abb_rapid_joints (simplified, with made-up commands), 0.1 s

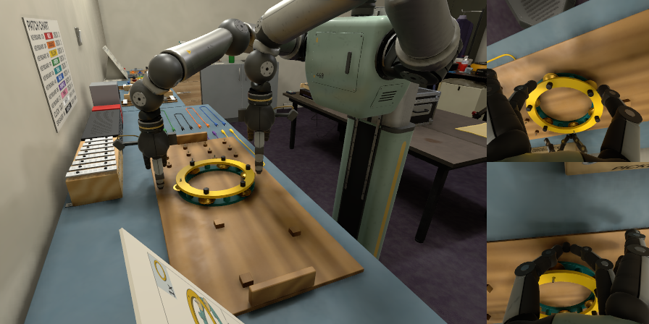R joints 100 -13 -137 36 -68 44 -121, 681 -26 859, 0 -3 -100, -9 -100 3, 10, tips 0 -17 145, 23 90 139, 0 11 147, -23 90 139. L joints 120 24 -114 120 -65 18 67, 429 76 922, -2 -3 -100, 47 88 -3, 100, tips 0 60 145, 23 -103 129, 0 -58 147, -23 -102 129. Torso joints 660. Base. Camera 769 685 1239, -39 -81 -43, -90 44 0
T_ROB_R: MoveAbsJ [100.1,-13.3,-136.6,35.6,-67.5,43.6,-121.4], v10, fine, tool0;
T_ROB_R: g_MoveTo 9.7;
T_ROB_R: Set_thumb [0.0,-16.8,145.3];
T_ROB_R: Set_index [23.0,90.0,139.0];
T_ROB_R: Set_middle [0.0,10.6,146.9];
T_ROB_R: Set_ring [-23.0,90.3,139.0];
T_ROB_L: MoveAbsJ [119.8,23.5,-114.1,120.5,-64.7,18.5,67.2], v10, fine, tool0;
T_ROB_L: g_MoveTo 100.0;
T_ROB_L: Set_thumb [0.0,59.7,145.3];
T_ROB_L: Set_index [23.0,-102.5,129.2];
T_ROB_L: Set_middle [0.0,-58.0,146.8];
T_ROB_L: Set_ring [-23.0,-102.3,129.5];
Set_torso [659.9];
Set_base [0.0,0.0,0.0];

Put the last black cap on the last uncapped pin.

T_ROB_R: MoveAbsJ [100.7,-13.1,-136.2,36.2,-67.9,43.6,-121.5], v30, fine, tool0;
T_ROB_R: g_MoveTo 0.0;
T_ROB_R: Set_thumb [0.0,-12.2,144.0];
T_ROB_R: Set_index [23.0,89.1,139.1];
T_ROB_R: Set_middle [0.0,4.5,144.6];
T_ROB_R: Set_ring [-23.0,94.5,135.9];
T_ROB_L: g_MoveTo 100.6;
T_ROB_L: Set_thumb [0.0,60.1,145.2];
T_ROB_L: Set_index [23.0,-102.1,129.7];
T_ROB_L: Set_middle [0.0,-58.4,146.7];
T_ROB_L: Set_ring [-23.0,-102.3,129.6];
